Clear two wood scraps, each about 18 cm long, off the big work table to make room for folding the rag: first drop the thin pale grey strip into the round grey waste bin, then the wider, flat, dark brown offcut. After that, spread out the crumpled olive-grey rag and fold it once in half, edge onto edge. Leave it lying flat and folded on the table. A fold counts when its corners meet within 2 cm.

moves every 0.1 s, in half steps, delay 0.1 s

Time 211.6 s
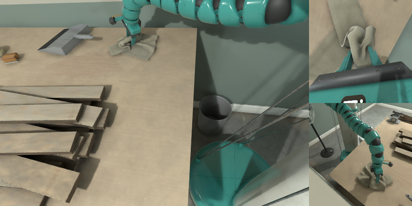C552 R454617450476591534456458579045e516555396

R506454489491524502500
R509448486490530504500
R511446482491534508500
R514448480492534512500
R517460474491534514500
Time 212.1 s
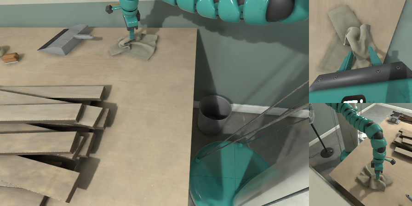C552 R456605446480592533479463590045e516547393

R519470470491532514500e521494482
R521478463490532516500e533512487
R522482462489530518500e546520497
R522488465490526516500e550532517
R519496467492522512500e550540536
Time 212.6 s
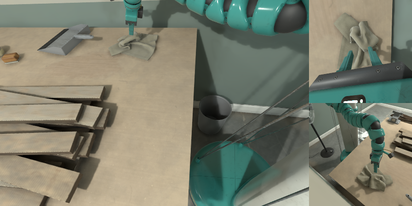C552 R461598438475592531511471595045e526550391

R519504464491520511500e548538546
R522504459488522513500e553532552
R529506451485524516500e558528553
R532510448482524519500e559528555
R532510448479526518500e554526549
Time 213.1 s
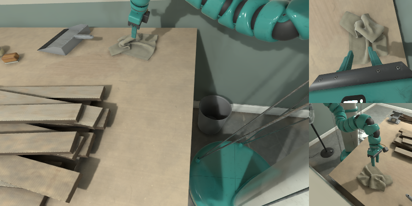C552 R467598428469590529533482592045e540558404

R532508448478526517500
R530506447478524517500
R530506449475524514500
R529504451474522510500
R521502457477518507500
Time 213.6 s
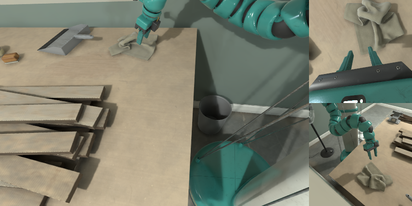C552 R475600415461590520555505584045e551562411

R516502470483514505500
R508502479489508502500
hold
hold
hold
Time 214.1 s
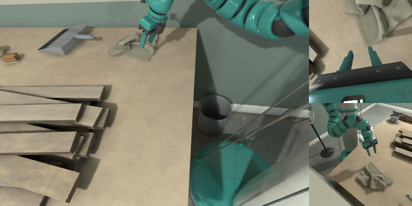C552 R478601409460591514561515577045e552564413

R500502503496506495505
R498506507495514491500
R495510512492522488500
R492514515488526486500
R493518517487530485500
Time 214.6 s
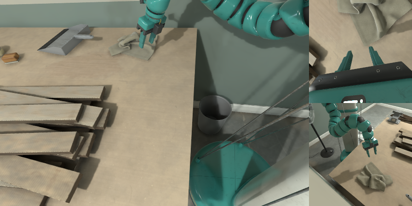C552 R478603412468594513571514569050e547563410

R495520515487530482500
R495520515487530482500
R493516514487528482500e453472464
R493514514488526481500e445464450
R496516511488524481500e437466446
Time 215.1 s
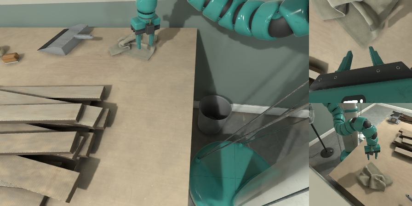C552 R476608417487599506588509546050e534558402

R498534513490518482500
R495550518492510485500e448498477
R496554520498504491500e460500479
R498546513e474500480
R501536507e491506487
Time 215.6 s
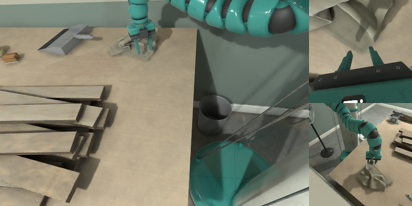C552 R474619421500600498594500535050e522556395

R500526503504498502500
R501518502
hold
R500502500500500500490
hold
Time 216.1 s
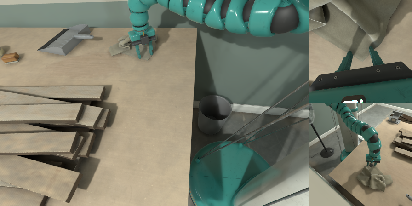C552 R474624421500600500593500536050e522557394

hold
hold
R502502499500500500490
hold
hold
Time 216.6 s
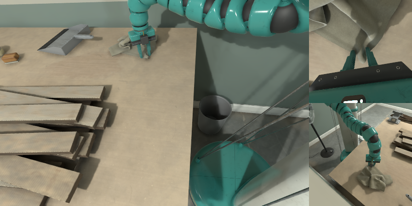C552 R474624421500600500593500536030e521557394

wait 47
R502502499500502500490
hold
R502502499500500500500
hold
R502502499500500500497
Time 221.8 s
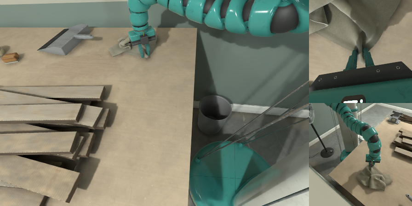C552 R474624421500600500593500536020e521557394

hold
R502502499500500500492
hold
R502502499500500500495
R502502499500500500495
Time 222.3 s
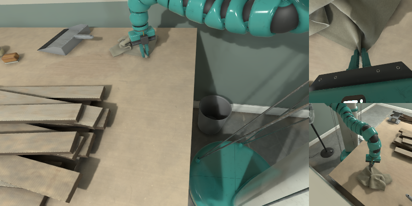C552 R474624421500600500593500536005e522557394

hold
hold
hold
R502502499500500500490
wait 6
R508486488501500507500
R511468479503498513500e554506501
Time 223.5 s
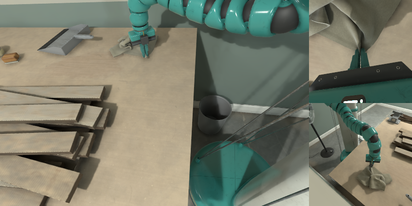C552 R474624421500600500593500536005e524557393

R508462479506498516500e566518527
R510476478506498513500e565528547
R513488475502496511500e556524549
R510488475502496511500e550518541
R510486475502498514500e546514540
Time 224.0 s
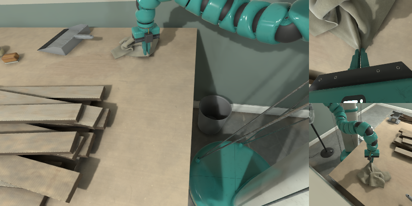C552 R477617416487599505592510539005e539562402

R513486467503498519500e553512539
R520488459504496520500e560518538
R525492446502494517500
R531498435498494510500
R532498427495494504500
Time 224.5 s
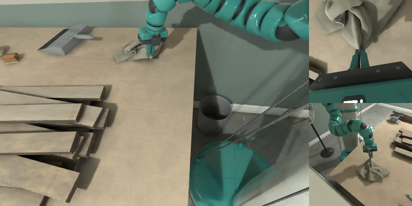C552 R482615405473596509588521542005e553565409

R532498427494494500500
R532500427495494497500
R530500425496494498500e501528480
R530504428497494500500e506530479
R528510435497494503500e508520482
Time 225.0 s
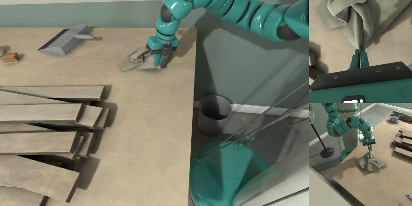C552 R491615386472596505586523546005e555570406

R525518441497496500500e507510483
R522522449496496493500e495506483
R518524454497496487500e486500481
R515524463499496487500
R513520470499496490540
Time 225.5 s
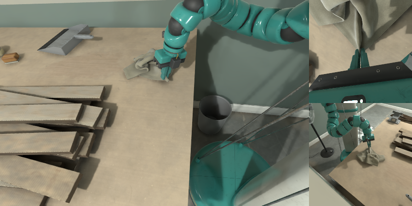C552 R497620373478598502585518549005e554571401

R507510483499498496540
R502502493500498497540
R500498497502500499533
R502498499500500500500
hold
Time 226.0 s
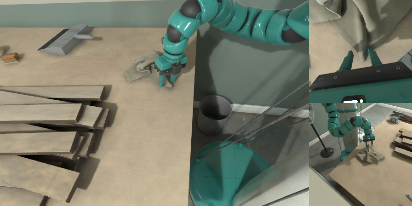C552 R498622370481598501585515550045e553572399

hold
hold
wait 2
R499482498502494506500
R499462498504486510500
R500444500505478514500
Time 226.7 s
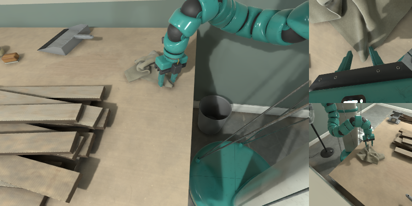C552 R498620370479598501583517553050e554571401

R499436508506474516500
R500438524508468509500e506460534
R499448541510466499500
R496464559513466499500
R497478572514468504500e528474547
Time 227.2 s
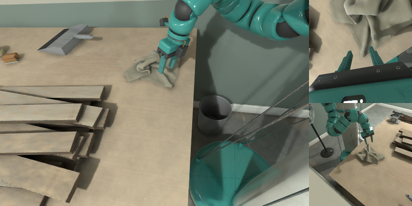C552 R498605377471596501564519574050e556562409

R499490581518470508500e538492541
R499494584519470510500e544504538
R496496586521470508500
R496496586522472504500e531510526
R497498588524472500500e521510524
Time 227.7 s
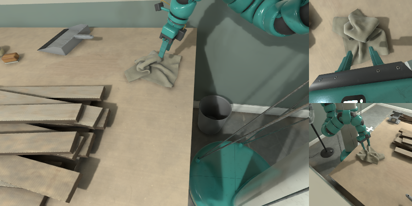C552 R497603399463593507540508591050e566562419

R496496586526472499500e517510522
R496494586526474499500
R496494578524476497500e510510515
R497498564520482496500
R497498545513486494500
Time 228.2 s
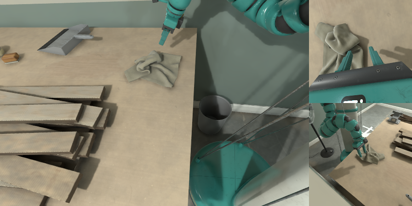C552 R496602421462591518517488598050e569564423

R500498524e496502501
R500498506504498499500e496506501
hold
hold
hold
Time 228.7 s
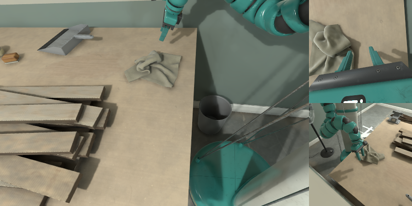C552 R496602426463591520512483598050e569564424

hold
R499498496
R498498494
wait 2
R499500498
hold
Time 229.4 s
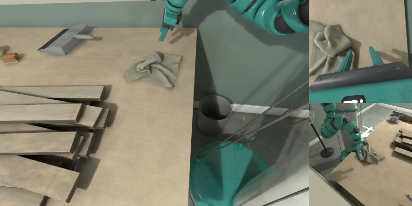C552 R495602426463591520512483598050e568564423

R495500494498504501505
R485502489497512500500
R475504484496522501500
R466506479493528504500
R462508478490532506500
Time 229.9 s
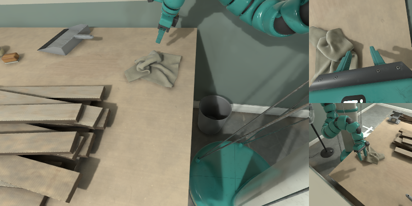C552 R491603423465591522526487596055e562565420

R460508476487534503500
R462506475485534498500
R462506475483532493500
R463508476482530492500
R460508476482528489500
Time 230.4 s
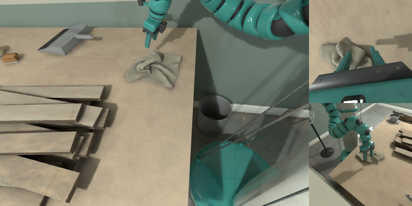C552 R480606418474595517553499585055e547566411

R462510478481528487500
R465510478482528486500e438468448
R469508482484528485500e436466442
R475512484484526485500e433468442
R474522483485522483500e430476445
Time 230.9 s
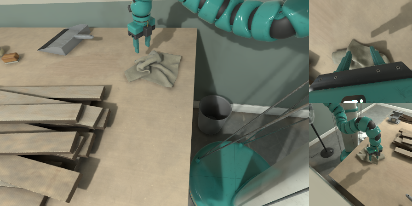C552 R472610413490599505573504569055e530558398

R472542480490512482500
R473550481495504486500
R481546487e461492462
R489536496e478488469
R497532497e486490475
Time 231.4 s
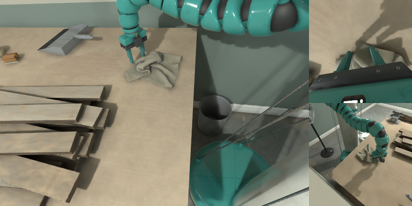C552 R466622409501600500577500564055e515555386

R500522500e492494485
Re499496493
R503502500
hold
R501502502500500500490
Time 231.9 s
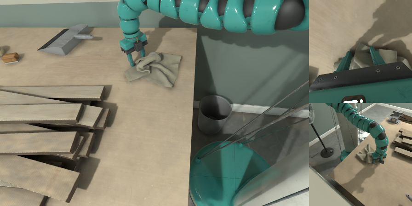C552 R466624409500600500577500564055e515554384

Re495490497
hold
R502500499
R500502497498498501497
hold
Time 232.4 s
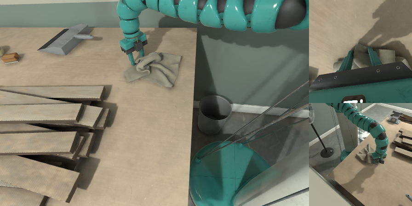C552 R466624409500600500577500564042e514552383

hold
R502502499500500500490
hold
hold
hold
R500502497498500501490
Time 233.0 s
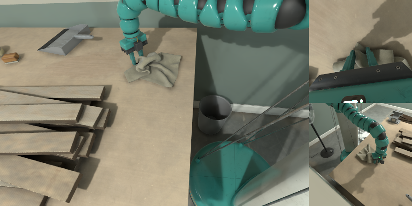C552 R466624409501600500577500564032e514552383

hold
R500502497500500500497
R500502500501500502490
hold
R502502499500500500509
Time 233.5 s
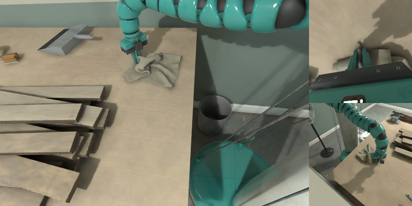C552 R466624409500600500577500564013e514552383

hold
R502502499498500501497
hold
hold
R500502500
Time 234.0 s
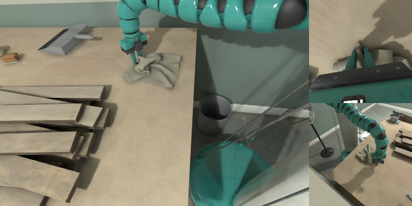C552 R466624409500600500577500564010e514552383

hold
hold
hold
R502502499500498500495
R502502499500498500495
R502502499500500500495
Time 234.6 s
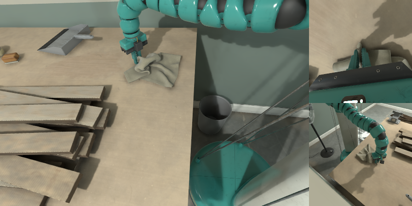C552 R466624409500600500576500564010e514552384

hold
hold
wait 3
R494480508505500506490
R487456519511500509500
R482436531516500512500
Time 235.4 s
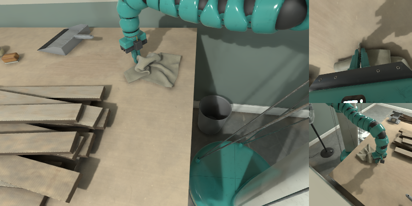C552 R464620411497600503577500564005e515551383

R478428538518502514500
R471432549520502514500
R463444561523502517500e497486508
R459468571523502520500e491496514
R454492575522502518500e487504519
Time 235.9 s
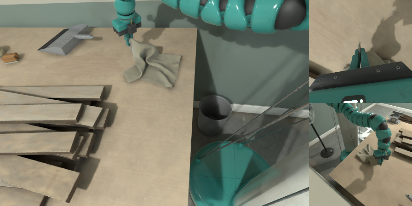C552 R456605425483596521578500563005e515547385

R456512574522500518500e486516520
R457524570522500518500
R462534563520500517500
R467542556519500515500
R470544548517500517500
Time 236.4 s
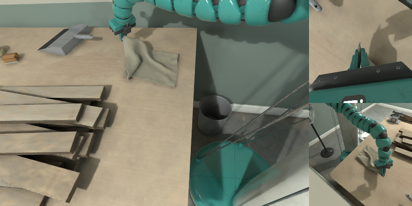C552 R444612443471588537578499562005e511551390

R479544540515500514500
R482538531513500512500
R487534522511500509540
R493522514505500506540
R497506503503500503540
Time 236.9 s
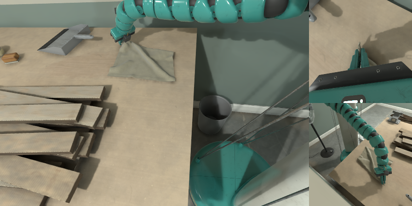C552 R440622450464581546579500562005e510557393

R500498500501500502540
R500498497500500500526
hold
hold
hold
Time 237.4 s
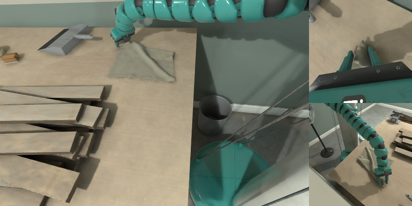C552 R440622451464581546579500561045e510557393

hold
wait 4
R502498499
R504498502
hold
hold
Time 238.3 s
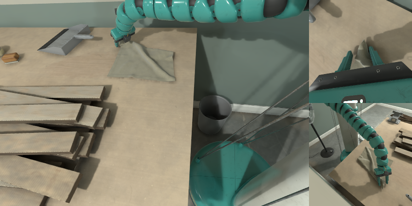C552 R440622451464581546579500562050e510558393

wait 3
R503482497500492497500
R505462493499482493500
R506446492498474489500
R511440491497468484500e502454514
R516444488497466481500
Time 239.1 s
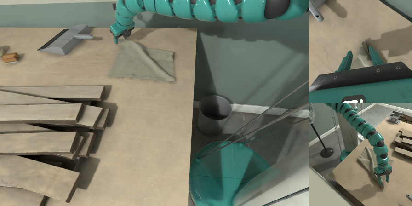C552 R441614450463584540569496572050e512551394

R522448486497466481500
R530460479495464483500
R541472477495464483500
R550480472497464484500
R557488468498464483500
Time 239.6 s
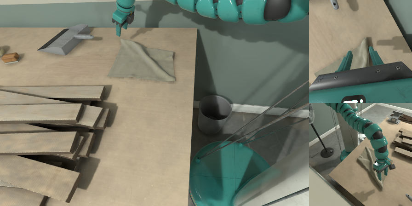C552 R448602445465590526541490591050e519550399

R562500467499464487500e556520518
R563502466502466493500e572524524
R563496466506468495500
R563500466507466496500
R560500466507466496500
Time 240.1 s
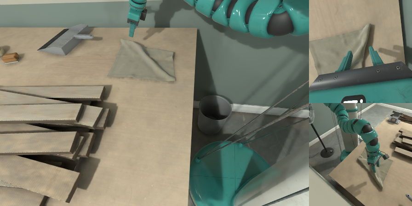C552 R464601437465592519510483598050e539557407

R563502466509466495500
R565504464509466495500
R566504463509466495500
R566504463512468495500
R565498464513468497500
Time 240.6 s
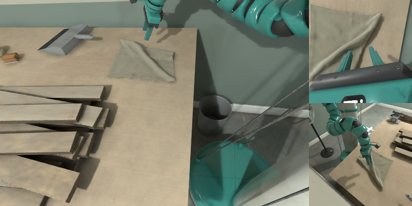C552 R480601427462591518479473594050e559559419

R562498464512468495500
R551500471510474494500
R537500481508482493500
R519500491503490495500
hold
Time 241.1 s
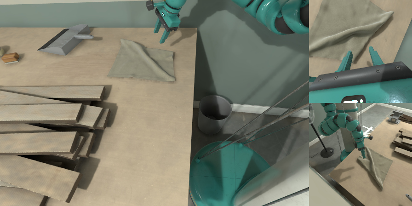C552 R493600420461590519458464583050e568558422

R500500497
Re482542495
hold
hold
R500500500
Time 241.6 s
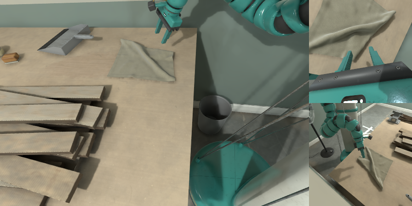C552 R494601420462591519457465583050e566563422

R500500497498502501496
R502500499496510501500
R503504500494520502500
R503506500494530505500
R504508499491534508500
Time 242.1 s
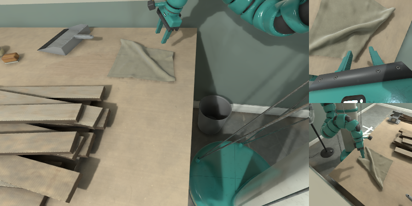C552 R494601421463591520466467588050e566565421

R506508500489536509500e510504499
R507510502488536508500e510498502
R507508502487536506500e505496503
R506508500484534503500e497502503
R505510503484534500500e493506501
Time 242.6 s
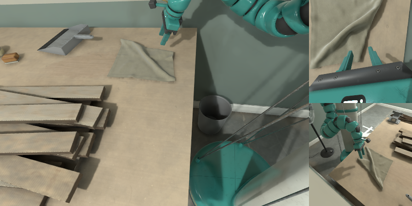C552 R496604421464591522499476597046e568565421

R507512502483534499500e490508501
R506514500482534497500
R506514500480534496500
R506514500481534493500
R506516500482532492500
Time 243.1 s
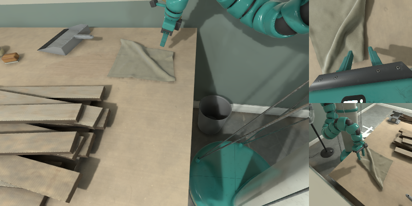C552 R498608423472595516529492595046e564567421

R507524502482526486500
R510532502484518485500
R510542502490510485500e489504496
R508546501495504488500
R506540500498500494500
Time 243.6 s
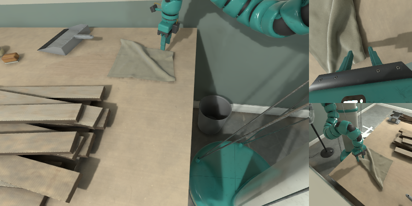C552 R500617424486599507545500589046e561568421

R502528499
R502514499
R500504497
hold
R499500498500500500491
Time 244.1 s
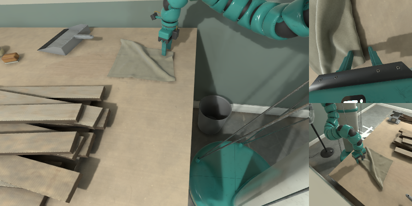C552 R500622424487599506545500589046e561570420

hold
hold
hold
R500498497502500499491
R498498494
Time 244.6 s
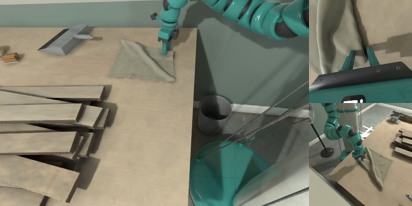C552 R500622424488599506545500589028e561570420

R496500490500500500490
R496500490
R496500490500500500491
R495500488
R495500488500500500495
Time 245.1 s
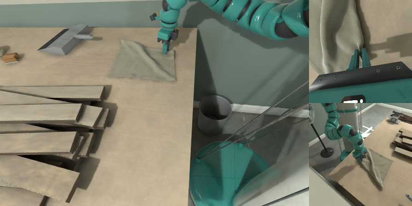C552 R499622422488599506545500589009e560571419

R496498490500500500495
R496500490
R495500488
R494500490
R496500493
